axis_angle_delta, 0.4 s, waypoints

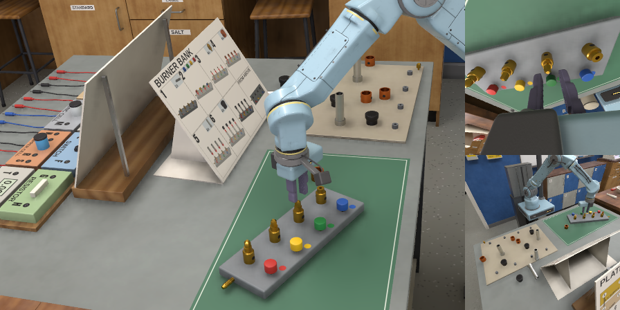R 541 275 95, 0 0 -100, -43 -90 0, 24. Base. Camera 261 1320 860, 31 -80 -52, -95 -30 -11

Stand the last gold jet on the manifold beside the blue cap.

position: -1.1 -4.6 3.9; rotation: -0.01 -0.07 -1.00 0.8
